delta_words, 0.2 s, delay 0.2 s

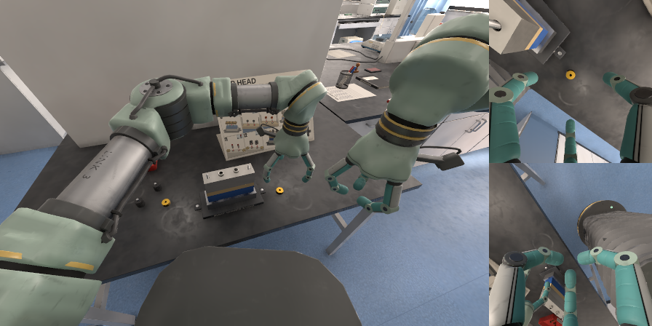R 221 303 210, 0 100 0, -69 0 -73, 24, tips 0 -20 132, 18 10 133, -17 10 132. L 122 402 366, -1 100 0, -2 0 100, 111, tips 0 63 146, 55 -32 146, -55 -32 146. Base. Head 3 45. Camera 1334, 0 71 70, 100 0 0

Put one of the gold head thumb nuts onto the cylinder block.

R right 0 open 1t500500500i500500500m501500500 L down 78 cw 4 close 1t500500500i500500500m500500500 B500500500
